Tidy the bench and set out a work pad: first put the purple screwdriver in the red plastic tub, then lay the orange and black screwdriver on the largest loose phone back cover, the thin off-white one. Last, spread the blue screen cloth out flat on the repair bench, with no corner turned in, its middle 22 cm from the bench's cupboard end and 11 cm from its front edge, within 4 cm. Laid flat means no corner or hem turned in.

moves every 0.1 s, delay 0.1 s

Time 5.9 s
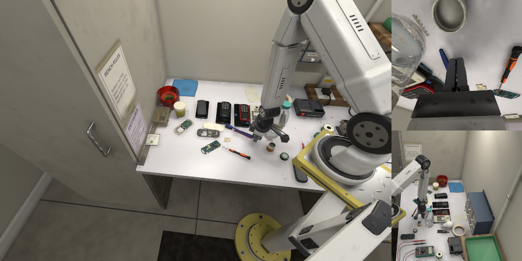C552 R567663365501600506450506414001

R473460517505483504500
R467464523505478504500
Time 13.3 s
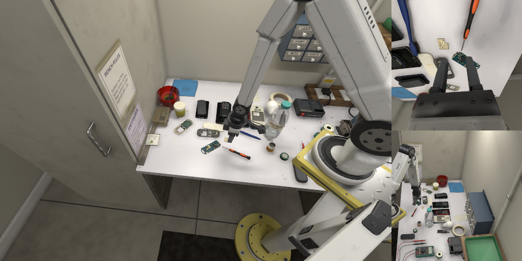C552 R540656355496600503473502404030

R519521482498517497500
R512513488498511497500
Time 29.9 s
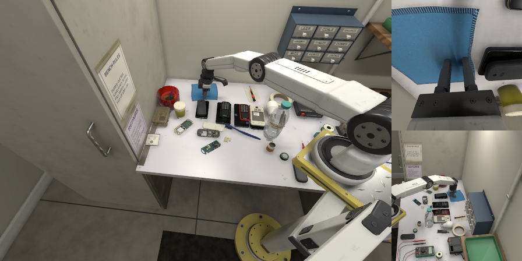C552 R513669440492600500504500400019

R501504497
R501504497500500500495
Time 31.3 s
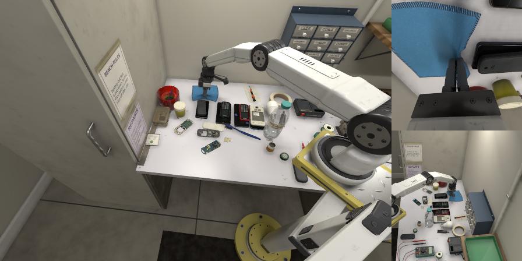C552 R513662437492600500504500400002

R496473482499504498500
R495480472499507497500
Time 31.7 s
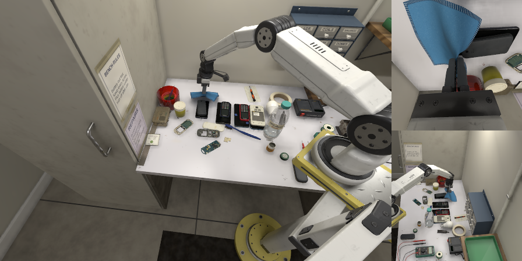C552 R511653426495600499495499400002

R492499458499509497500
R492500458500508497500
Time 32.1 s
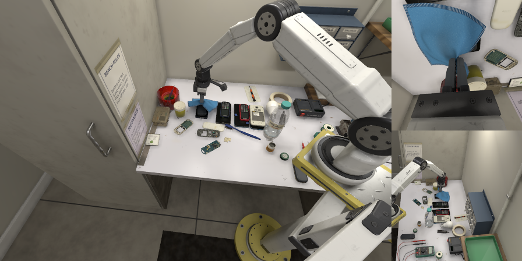C552 R508653408499600499483499401002

R490500459500504499500
R489501459500503499500
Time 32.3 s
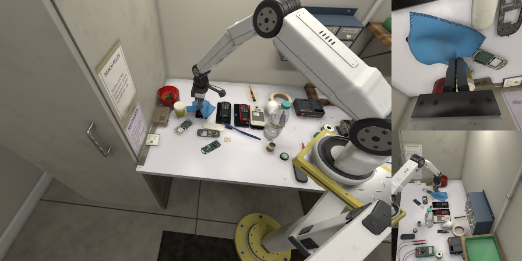C552 R506653399500600499480499402002

R489502460
R489502460
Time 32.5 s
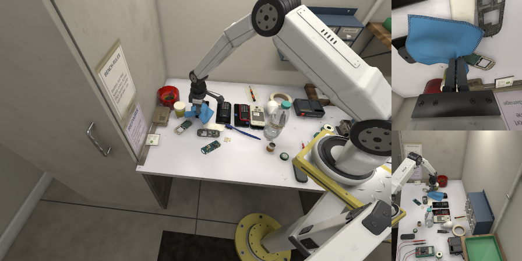C552 R503654390500600499478500402002

R488502461
R488503462
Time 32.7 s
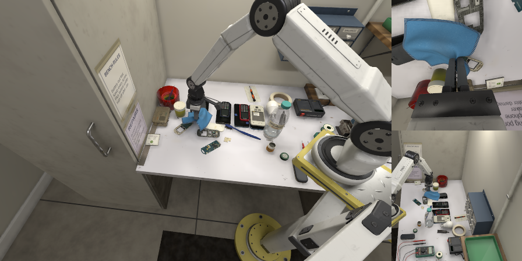C552 R501654382500600500478500402002

R489504462
R489505464
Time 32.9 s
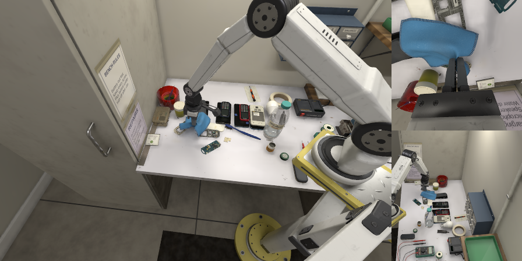C552 R498655374500600499478499402002

R489506465
R489506465500500499500
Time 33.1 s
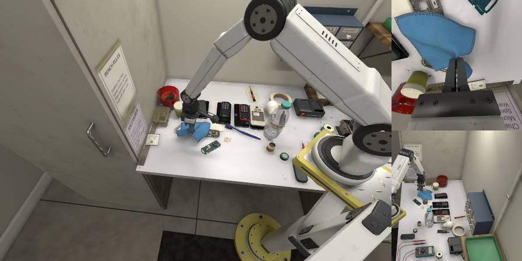C552 R496656366500600499478499402002

R489506466
R490507467
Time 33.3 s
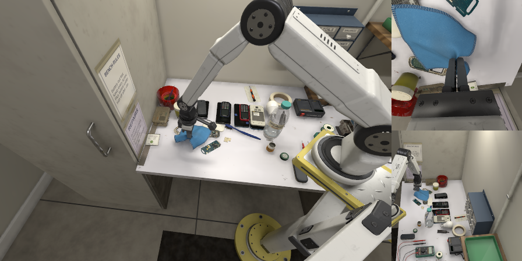C552 R494658359501600500478500402002

R490507467
R490507467
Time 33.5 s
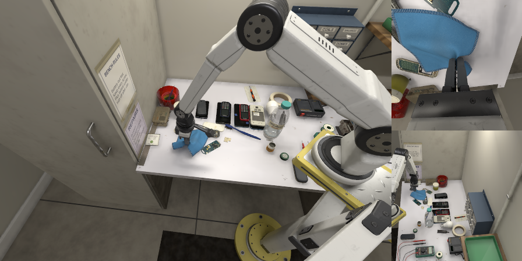C552 R492659352501600500479500402002

R489507467500500501500
R490509469
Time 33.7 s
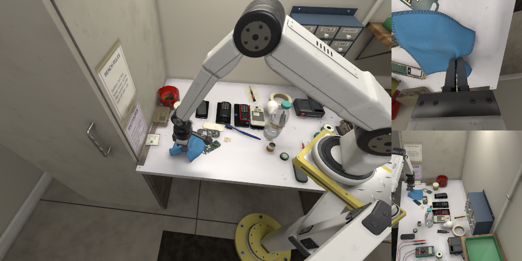C552 R489661344501600500479500402002

R493514479
R496518491
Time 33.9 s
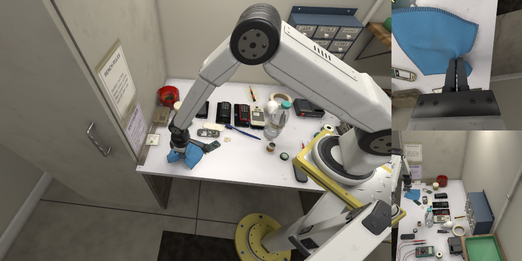C552 R488663339500600500479500402002

R499519499
R501516502
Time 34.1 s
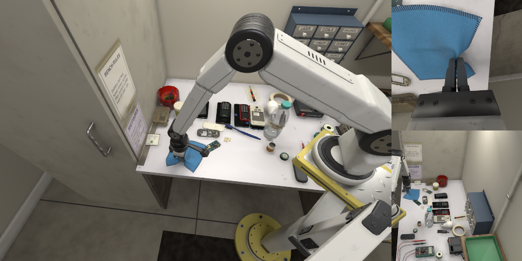C552 R487668339500600500479500402002

R501511502
R500506501500500501510
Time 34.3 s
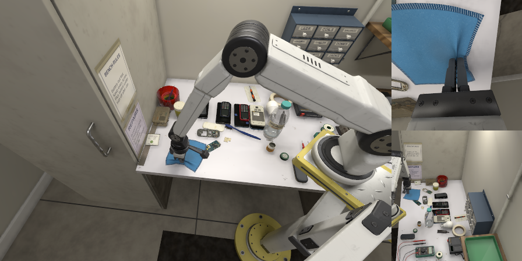C552 R487669339500600500479500402002

hold
hold
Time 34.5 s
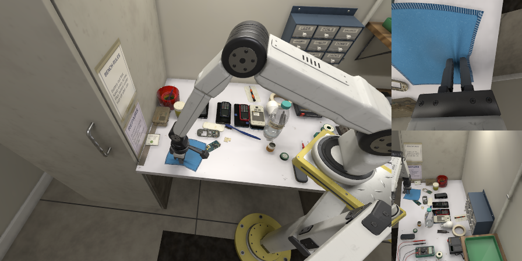C552 R487670339499600500479499402012

hold
R502504500500500499512
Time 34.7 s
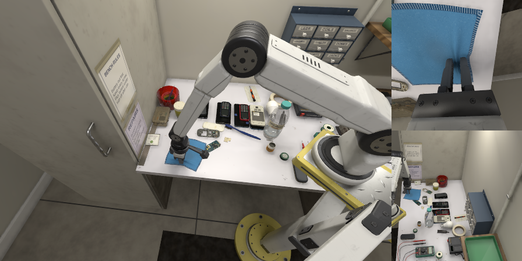C552 R487670340499600500479499402012

hold
R502505500500500499513
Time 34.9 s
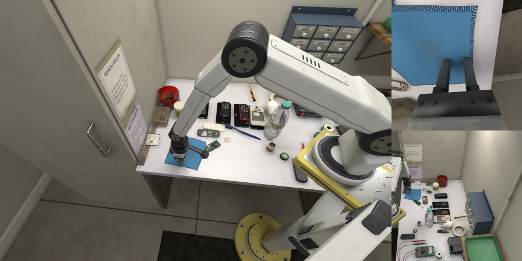C552 R487670340500600500479499402023

hold
hold
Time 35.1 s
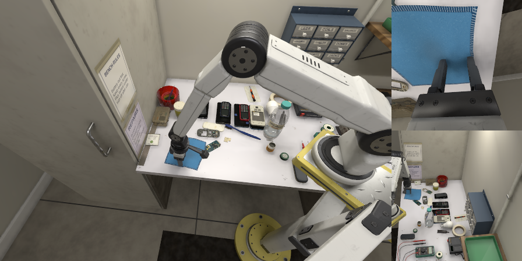C552 R487670340500600500478500402035

hold
R502497499
R502487499500500500504
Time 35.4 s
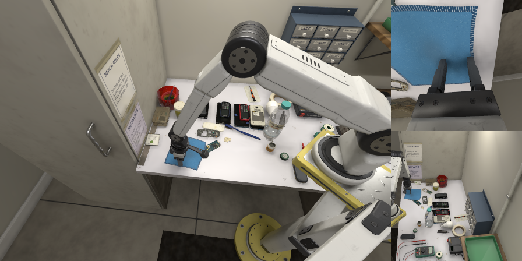C552 R488669339500600499478500402036

R504474501
R509465502500499499509
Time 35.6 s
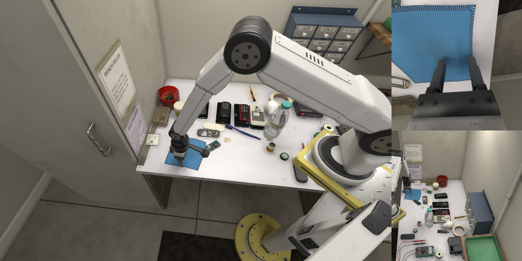C552 R488664339500600500478500402039

R517462504
R524463506500500499509
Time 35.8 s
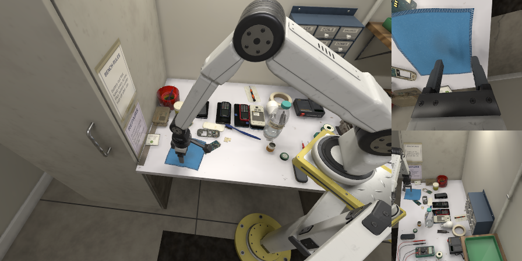C552 R492656340501600500479500402048

R529464507
R531465506500500499508
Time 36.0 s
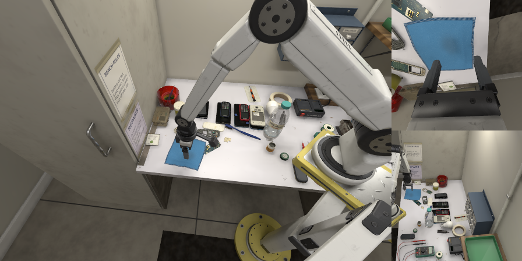C552 R498648342501600500479500402057

R530467506500500500500
R527470506500500501503
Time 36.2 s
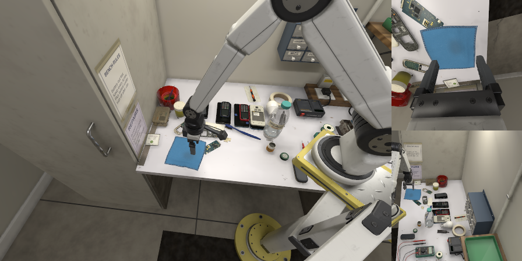C552 R504641343501600500479500402065

R521477505
R514484503
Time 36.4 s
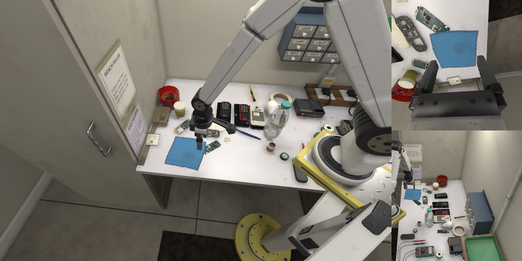C552 R509635344500600500479500402068

R507492501
hold
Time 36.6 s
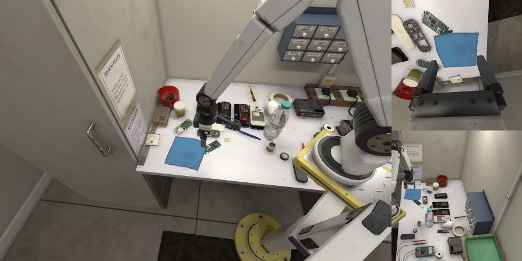C552 R511633344500600500479500402068

hold
hold
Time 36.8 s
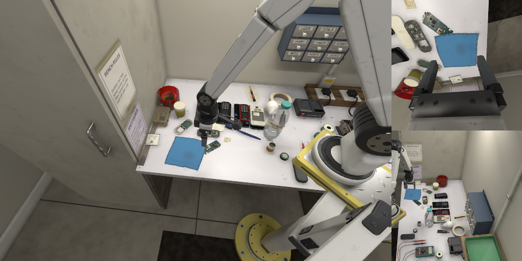C552 R511633344500600500479500402068

hold
hold
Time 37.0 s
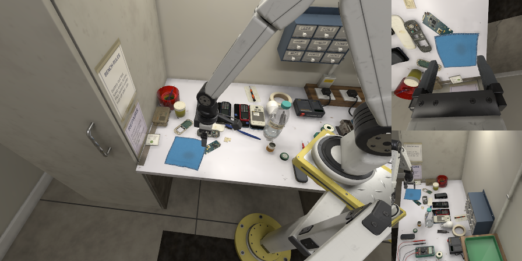C552 R511633344500600500479500402068

hold
hold
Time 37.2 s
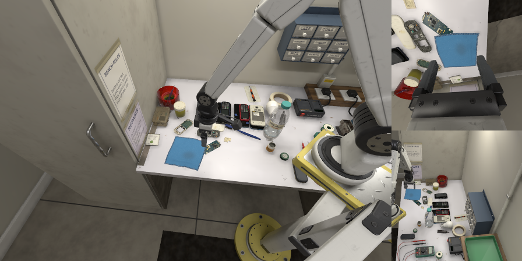C552 R511633344500600500479500402068

hold
hold
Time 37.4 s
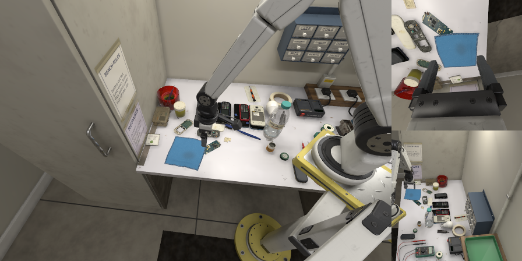C552 R511633344500600500479500402068

done
